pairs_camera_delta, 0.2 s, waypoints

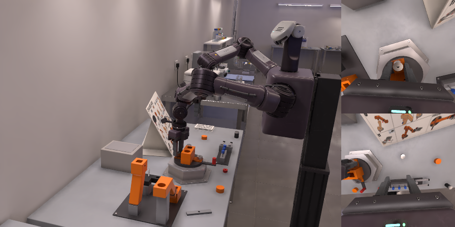R 141 -4 1696, -4 96 29, 27 -27 93, 46. L 35 188 1535, -4 96 29, 61 -21 77, 32. Base. Camera 1525, 4 -96 -29

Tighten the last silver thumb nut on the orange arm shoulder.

R: position x=+0 y=+0 z=+0 rotation rx=+0.0 ry=+0.0 rz=+0.0 grip=+1 | L: position x=-1 y=+0 z=+0 rotation rx=+1.1 ry=-25.4 rz=-7.7 | base forward=+0 left=+0 turn_left=+0.0
